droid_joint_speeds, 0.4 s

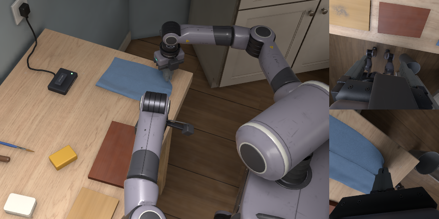R joints 87 60 -87 80 -91 91 65, 491 -418 34, -1 0 -100, -71 -71 1, 3. L joints 112 6 -88 83 -69 97 -102, 403 -11 190, 0 0 -100, 0 -100 0, 94. Torso joints 345. Camera 217 584 1215, 16 -58 -80, -94 -34 6

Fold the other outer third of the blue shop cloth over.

[0.13, -0.60, 0.05, -0.41, -0.01, 0.16, -0.46, 0.94, 0.00, 0.00, 0.00, 0.00, 0.00, 0.00, 0.00, 0.00, 0.000]
